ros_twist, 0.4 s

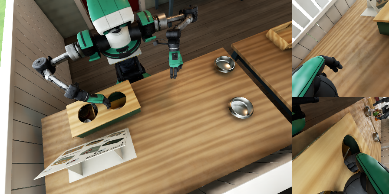R 468 -258 892, 34 -9 -94, -8 99 -12, 48, tips 15 14 124, 20 77 124, 4 77 125, -12 85 121, -28 78 109. L 438 239 965, 0 0 -100, -97 26 0, 77, tips 15 0 124, 24 -93 125, 6 -93 125, -10 -40 66, -21 -39 60. Base. Camera 914 -31 1733, -43 6 -90, 34 93 -10

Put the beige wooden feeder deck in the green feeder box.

right_twist: {linear: {x: -0.002, y: -0.003, z: 0.008}, angular: {x: 0.00, y: 0.00, z: 0.00}}
right_gripper: {position: 0.035}
right_thumb: {thumb_x: -0.003, thumb_y: -0.091, thumb_z: 0.033}
right_index: {index_x: -0.001, index_y: 0.040, index_z: 0.008}
right_middle: {middle_x: 0.000, middle_y: 0.019, middle_z: 0.005}
right_ring: {ring_x: -0.004, ring_y: 0.021, ring_z: 0.000}
right_little: {little_x: 0.002, little_y: 0.000, little_z: 0.000}
left_twist: {linear: {x: 0.000, y: 0.000, z: 0.000}, angular: {x: 0.00, y: 0.00, z: 0.00}}
left_gripper: {position: 0.078}
left_thumb: {thumb_x: 0.000, thumb_y: 0.000, thumb_z: 0.000}
left_index: {index_x: 0.000, index_y: 0.000, index_z: 0.000}
left_middle: {middle_x: 0.000, middle_y: 0.000, middle_z: 0.000}
left_ring: {ring_x: 0.000, ring_y: 0.000, ring_z: 0.000}
left_little: {little_x: 0.000, little_y: 0.000, little_z: 0.000}
cmd_vel: {linear: {x: 0.000, y: 0.000}, angular: {z: 0.000}}
